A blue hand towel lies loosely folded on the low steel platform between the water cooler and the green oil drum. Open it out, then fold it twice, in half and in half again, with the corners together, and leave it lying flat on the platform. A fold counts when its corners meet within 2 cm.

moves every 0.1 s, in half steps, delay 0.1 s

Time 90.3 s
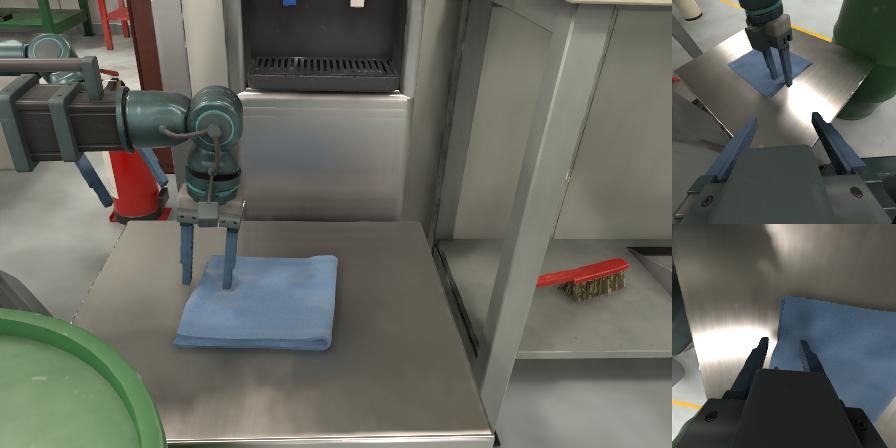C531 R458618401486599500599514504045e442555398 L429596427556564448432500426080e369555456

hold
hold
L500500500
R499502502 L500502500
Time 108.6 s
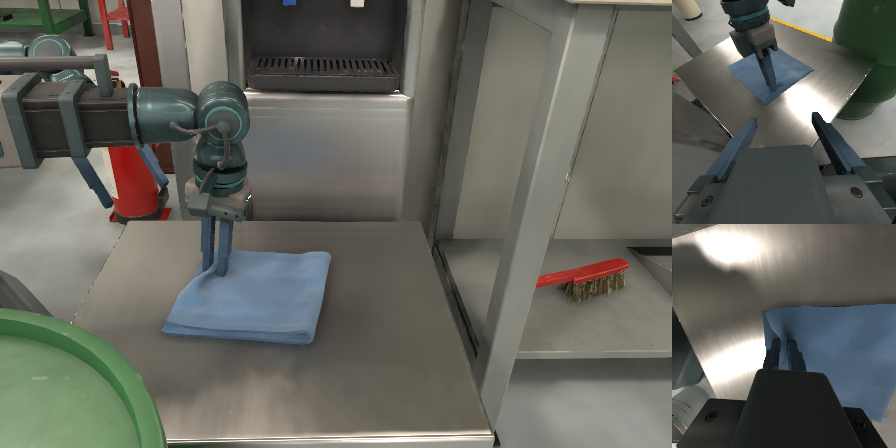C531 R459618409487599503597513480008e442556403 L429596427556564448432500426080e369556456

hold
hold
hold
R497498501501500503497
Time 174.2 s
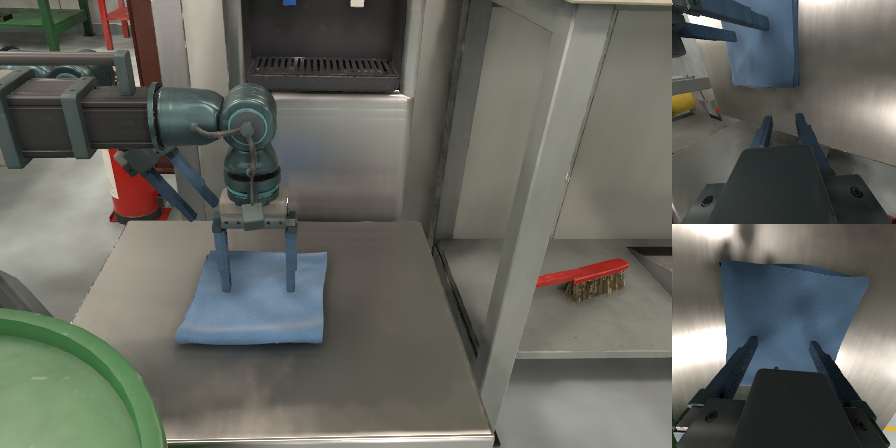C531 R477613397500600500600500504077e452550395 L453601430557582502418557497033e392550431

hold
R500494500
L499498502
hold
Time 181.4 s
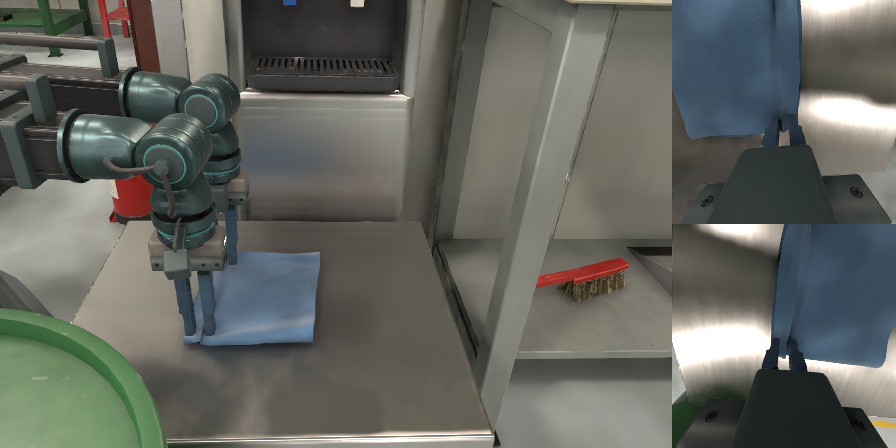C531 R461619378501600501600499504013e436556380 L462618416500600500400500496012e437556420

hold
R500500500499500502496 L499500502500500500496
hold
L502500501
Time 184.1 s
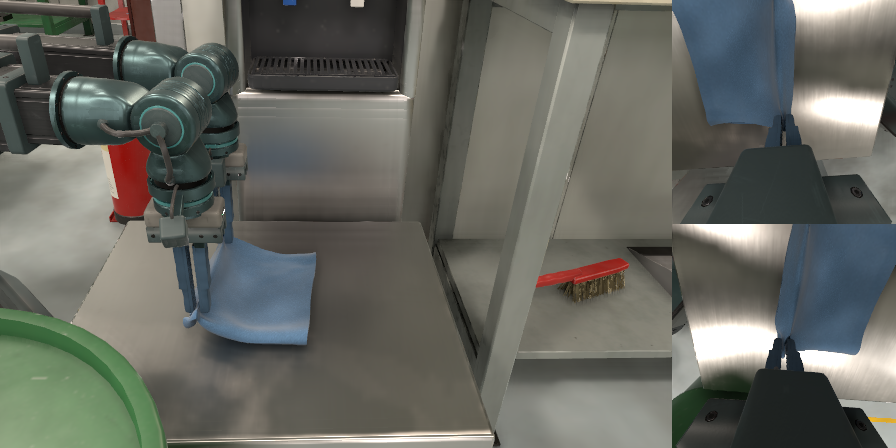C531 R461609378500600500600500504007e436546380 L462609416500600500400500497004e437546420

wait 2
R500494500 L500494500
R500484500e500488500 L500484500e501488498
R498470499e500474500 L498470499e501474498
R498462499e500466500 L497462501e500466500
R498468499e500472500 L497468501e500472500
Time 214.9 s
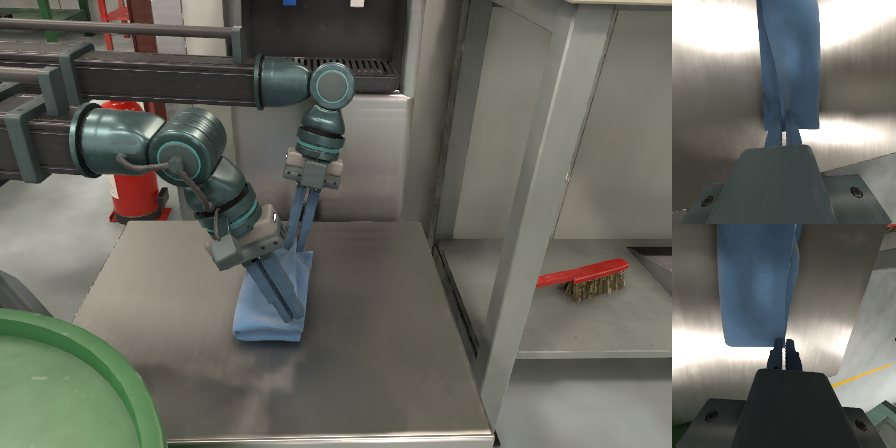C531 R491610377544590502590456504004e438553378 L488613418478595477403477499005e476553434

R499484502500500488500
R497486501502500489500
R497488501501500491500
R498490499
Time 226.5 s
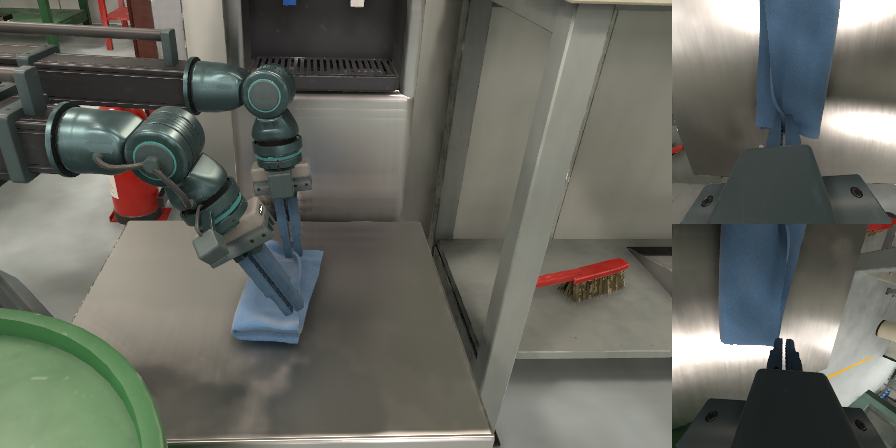C531 R491608377552586502586448503004e434553378 L488615417513598485401512495003e455553429

L499490502485502498500
L498490499487500499500
L498490499487500499500
L497490501488500500500
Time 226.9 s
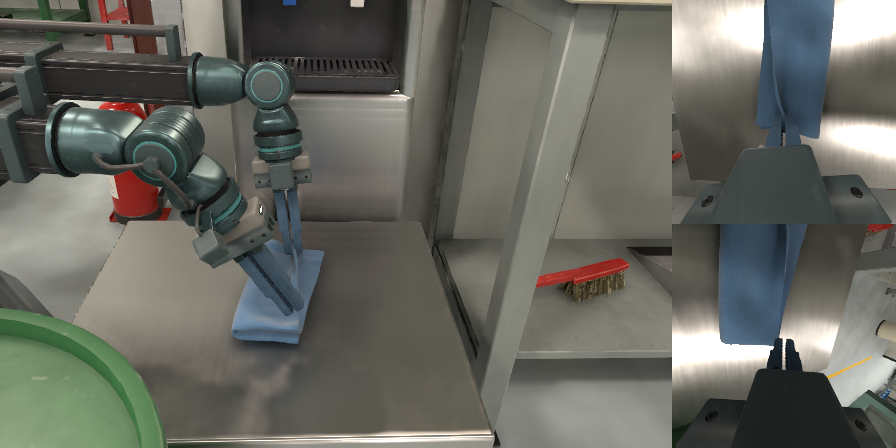C531 R491608377552586502586448503004e434553378 L488614418513596474401512494003e454553435

L499492502491500499500
L500494500496500500497
hold
hold
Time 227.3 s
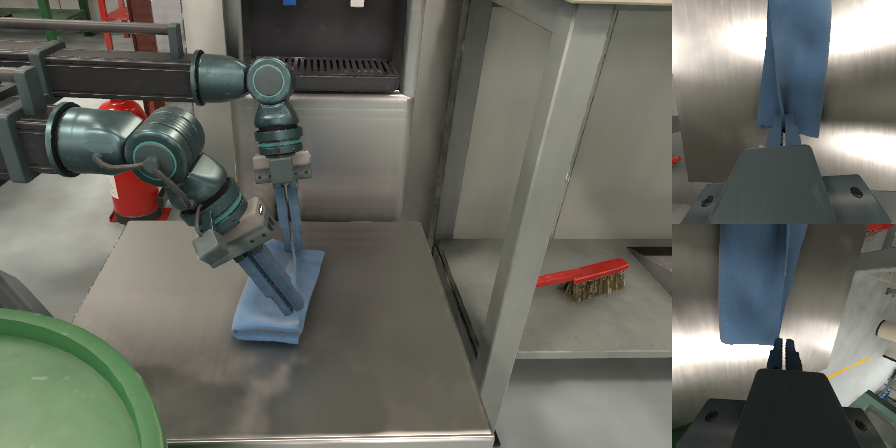C531 R491608377552586502586448503004e434553378 L488613418513595471401512494003e455553437

L497496501500500500507
hold
L498496499500500500507
hold
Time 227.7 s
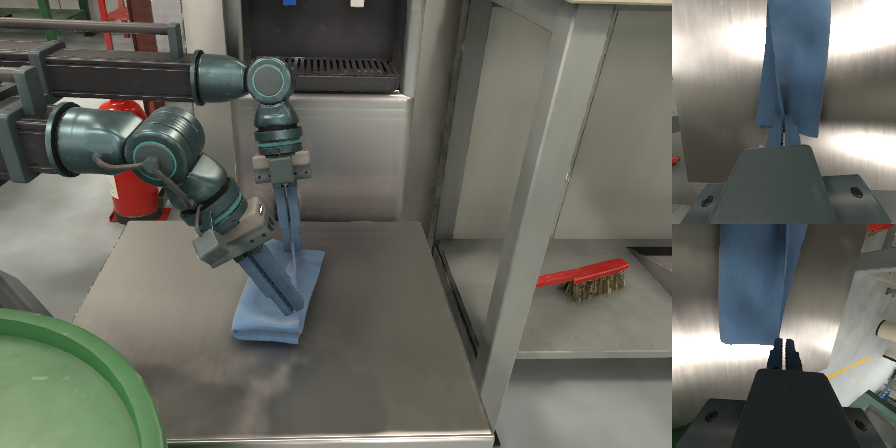C531 R491608377552586502586448503004e434553378 L488613418513595471401512494003e454553437

hold
hold
hold
L499496502
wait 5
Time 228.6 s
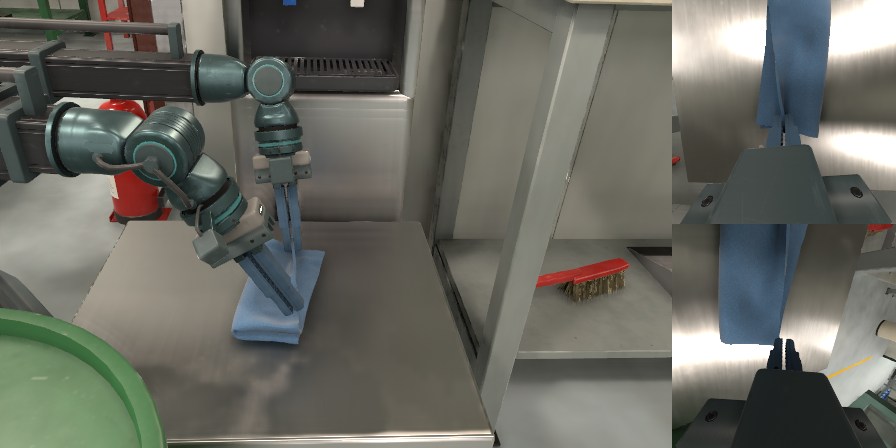C531 R491608377552586502586448503004e434553378 L488613418513595471401512494003e454553437

R498490499 L498492499
R498488499 L498488499
hold
hold
hold
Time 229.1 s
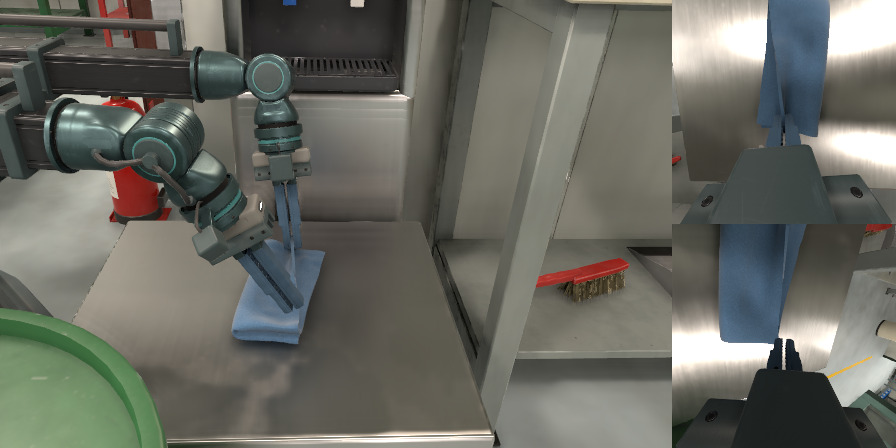C531 R491607377551586502586448503004e434552378 L488612418513595471401512494003e454552437

hold
L502498501
hold
L503498502500502504500
L503498502499502506500
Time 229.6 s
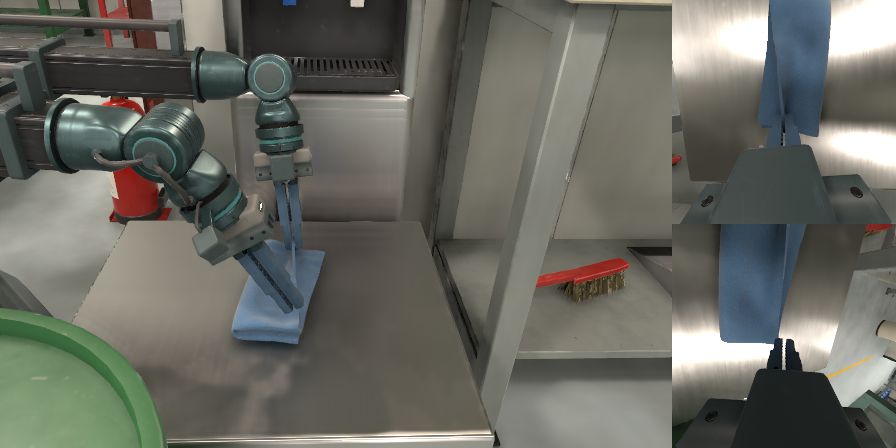C531 R491607377552586502586448503004e434552378 L488612418511595471401510495003e456552437

L507498504499500506500
L505496503497500505500
L507496504499502506500
L507498504499502506500
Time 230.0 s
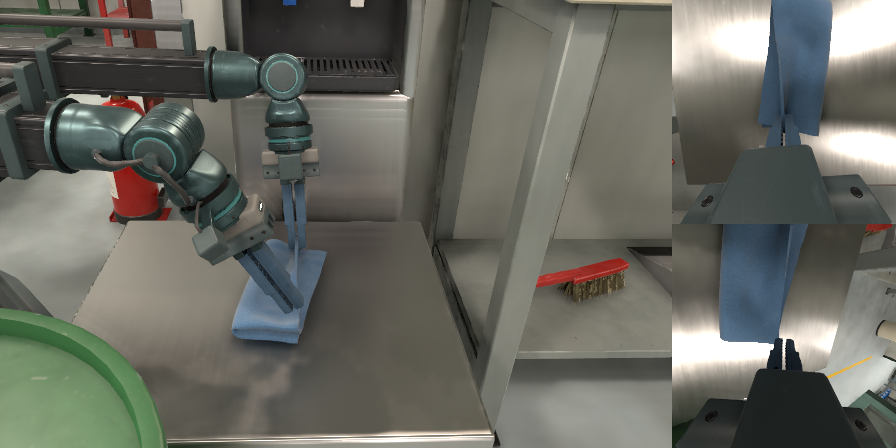C531 R491607377552586502586448503004e434552378 L490612418507595470400505496003e460552438

L507498504499500506500
L505496503499500506500
L503496502499500506500
L503496502
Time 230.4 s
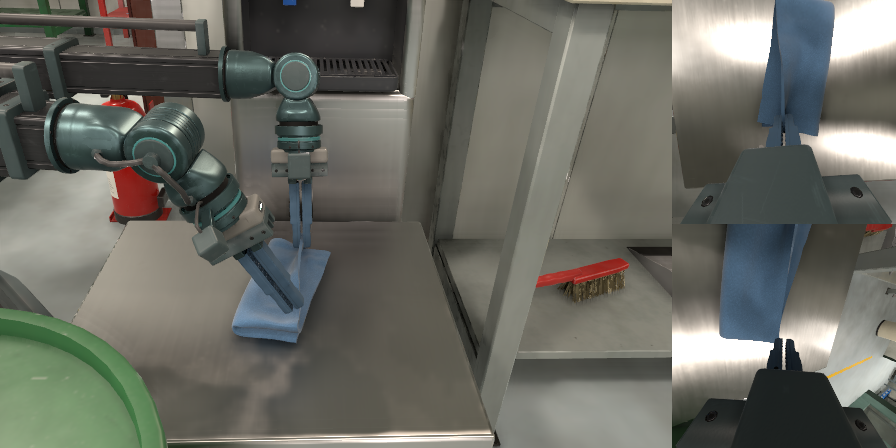C531 R491607377552586502586448503004e434552378 L491612419502595469400501496003e464552439

L502496501499502502500
hold
L500496500499500502500
hold
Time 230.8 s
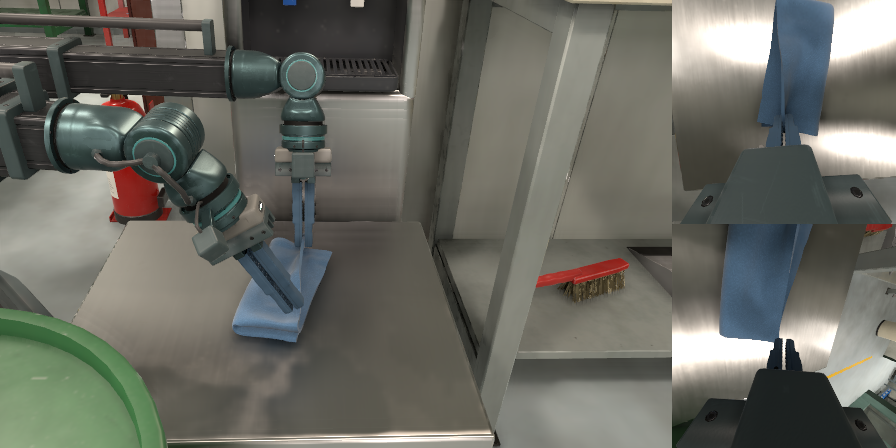C531 R491607377552586502586448503004e434552378 L491612419501595469400500496003e466552439

hold
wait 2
R500496504 L500498500501500498500
R499496509503502499500
R503496515504502500500 L498496499500500496500
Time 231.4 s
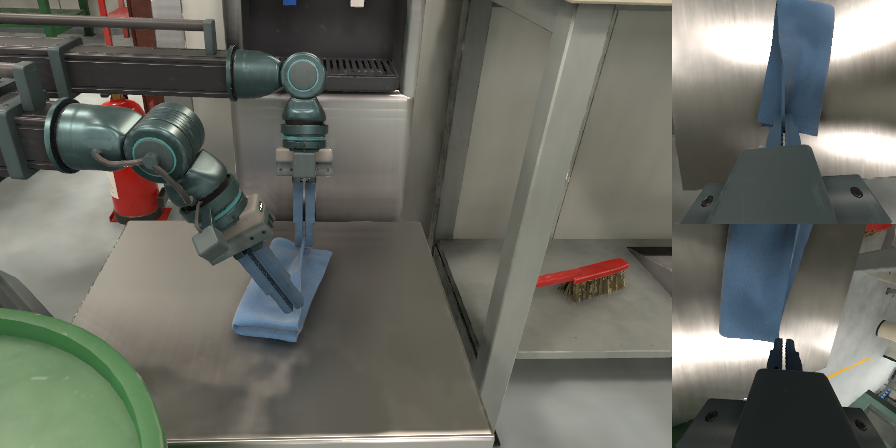C531 R491607378552586502586448503004e434552379 L492612419501595469400500496003e466552439

R504498521506504501500 L497496501499498495500
R505498528508504502500 L499496502500498493500
R506498534509506501500 L499496502501498491500
R507498539511506502500 L498496499502498489500
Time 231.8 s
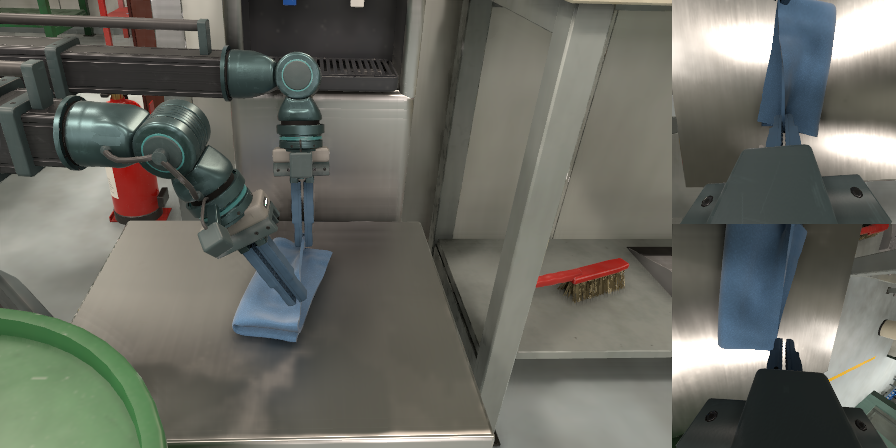C531 R492607382551586505586449498004e435552382 L492612419505595469400504495003e462552439

R509498544512508503500 L498496499500498488500
R509498544512508503500 L500494500501498487500
R509496544512508503500 L500494500501498487500
R508496542512508503500 L498492499500498488500
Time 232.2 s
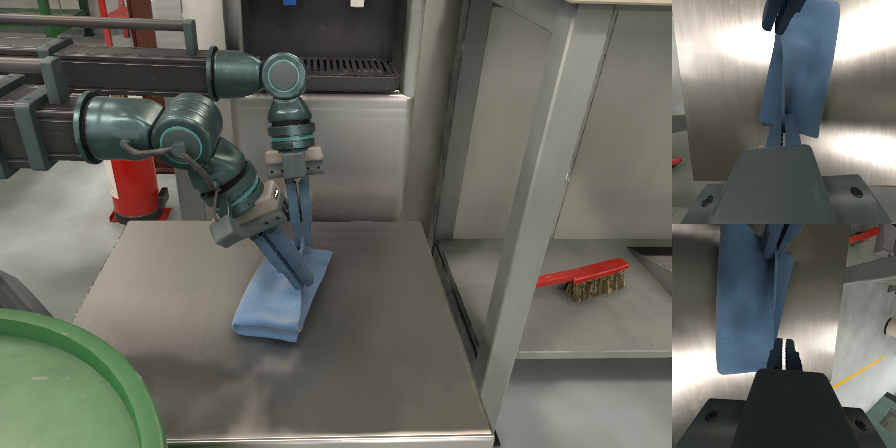C531 R494607391550586509587451489004e438552386 L492612419514594470401513494003e457552439

R508496542512506503500 L499492502500498488500
R507496536510506503500 L499492502502500489500
R505496531508506502500 L498494499501500491500
R505496524506504501500 L498494499
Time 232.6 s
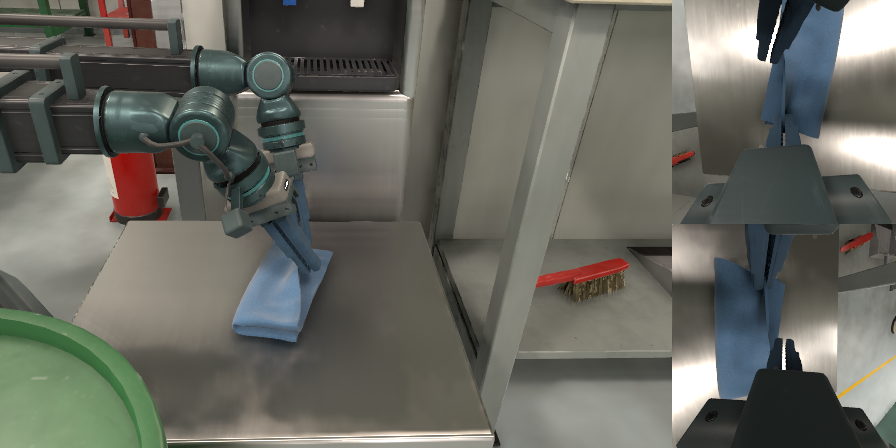C531 R496607400549586513587454481004e441552391 L492611419521593470402520493003e453552439

R503496515506502501500 L497494501500498496500
R501496510
R499496506
L500496500
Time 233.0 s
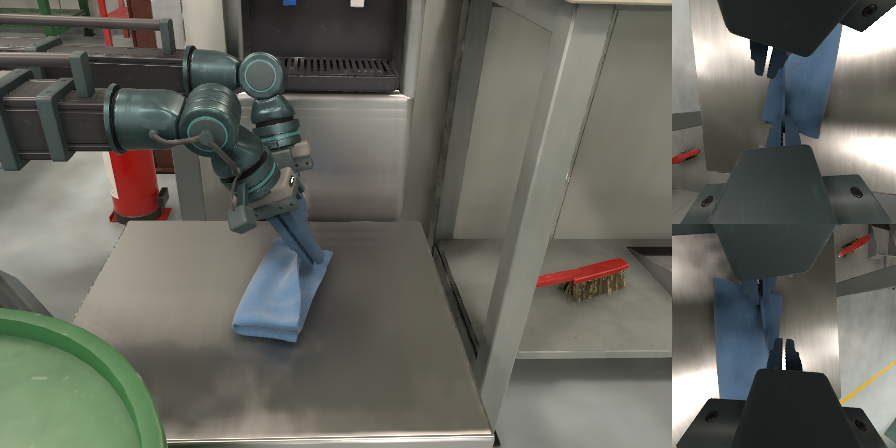C531 R497607403548586515587456478004e442552392 L491611419524593470403523492003e451552438

R499496502
hold
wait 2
R498502499e500506500 L500502500e500506500
R498512499e500516500 L500510500e500516500
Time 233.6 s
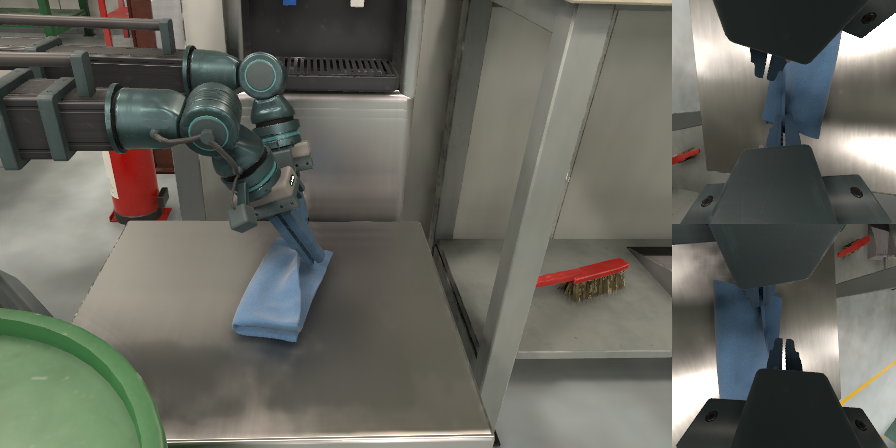C531 R497607403548586515587456478004e442553392 L492611419524593470403523492003e452553438

R498514499e500518500 L500514500e498518499
R500506500e500510500 Le498510499
hold
hold
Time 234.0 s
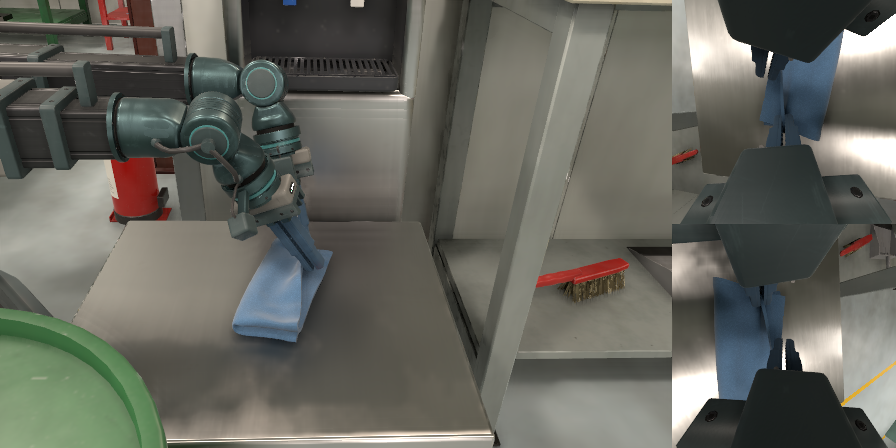C531 R497610403548586515587456478004e442555392 L492613419524593470403522492003e452555438

hold
R497500501501502503500
R498506499500500507500
R500508500500500512500
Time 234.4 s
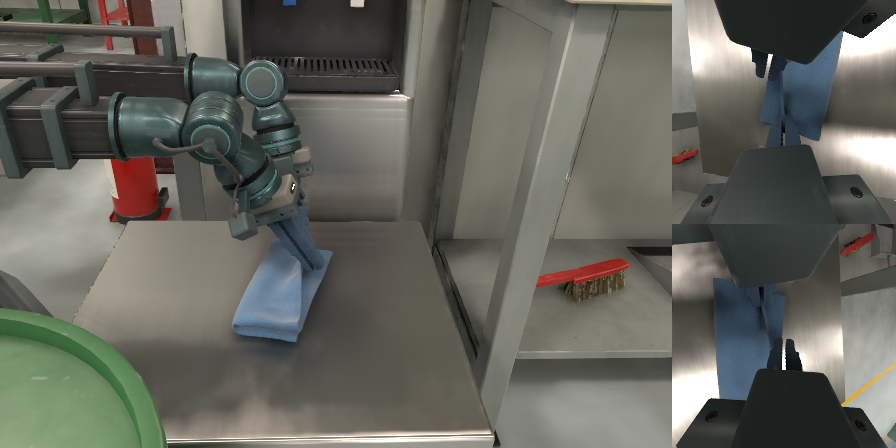C531 R497610403546588515588458478004e443555392 L492613419524593470403523492003e452555438

R500510500499498513500
R499512502498498515500
R500512500499498518500
R500512500499500518500
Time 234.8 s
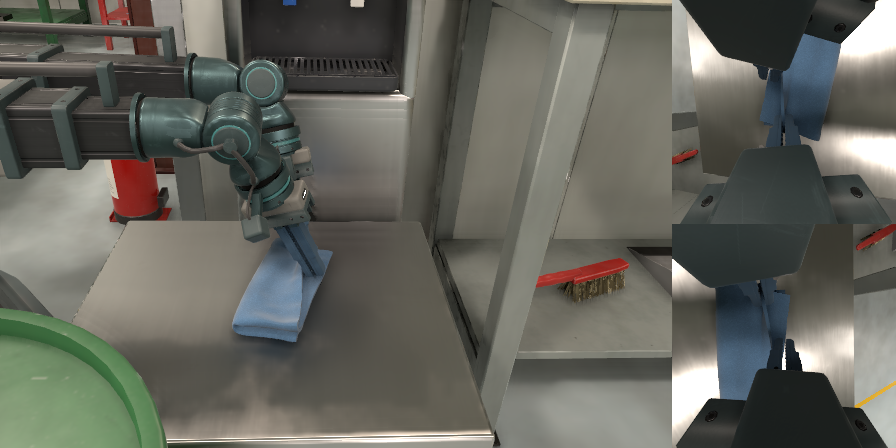C531 R497614403534593515593469479004e450555392 L492613419524593470403522492003e452555438

R498510499499500518500
R497510501500498521500
R500508500500498521500
R500506500499498518500
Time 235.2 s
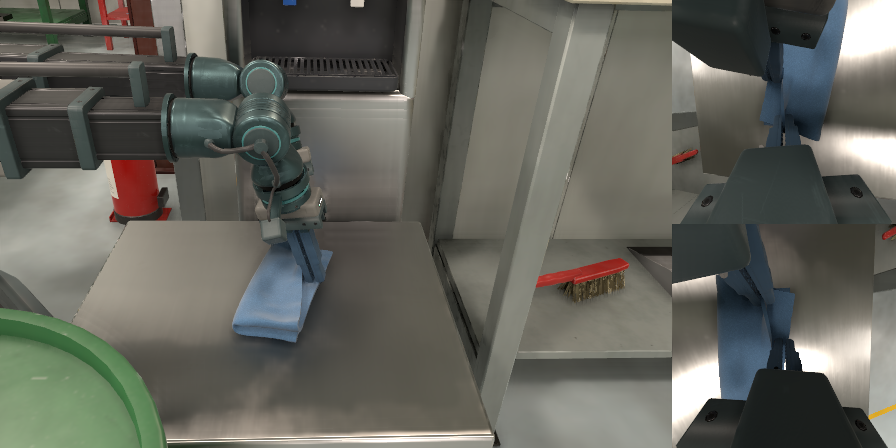C531 R497616403522596515596481480004e458555392 L492613419524593470403522492003e452555438

R498504499499500518500
R498504499499500518500
R498502499499498518500
R498500499500498516500
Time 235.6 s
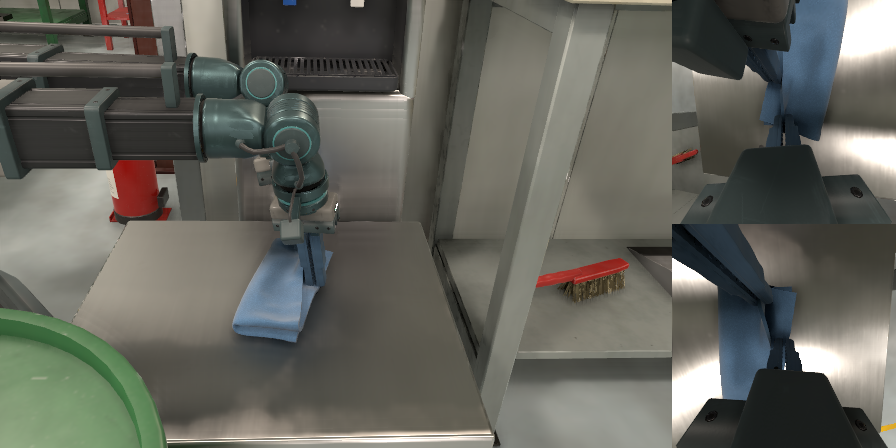C531 R497617403508599514598495481004e466555393 L492613419524593470403523492003e452555438

R498498499500500512500
R498498499499500509500
hold
R500498500501500503500
